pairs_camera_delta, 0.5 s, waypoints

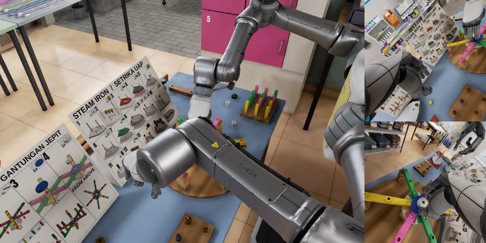R 66 55 979, 2 75 66, -32 63 -71, 23, tips 15 29 134, 25 68 135, 6 66 135, -11 44 66. L -79 154 679, 2 75 66, 61 51 -61, 32, tips 15 -27 134, 25 -75 135, 7 -75 135, -11 -44 71. Base. Camera 804, -2 -76 -66

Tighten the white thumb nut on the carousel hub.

R: position x=+0 y=+0 z=+1 rotation rx=+0.5 ry=+25.4 rz=+22.2 grip=-15 thumb thumb_x=+1 thumb_y=+14 thumb_z=-3 index index_x=-1 index_y=-6 index_z=-2 middle middle_x=+0 middle_y=-6 middle_z=-2 ring ring_x=+0 ring_y=+2 ring_z=-5 | L: position x=+0 y=+0 z=+0 rotation rx=+0.2 ry=+0.0 rz=-0.3 grip=+1 thumb thumb_x=+0 thumb_y=+1 thumb_z=+0 index index_x=+0 index_y=+1 index_z=+0 middle middle_x=+0 middle_y=+0 middle_z=+0 ring ring_x=+0 ring_y=+0 ring_z=+0 | base forward=+0 left=+0 turn_left=+0.0
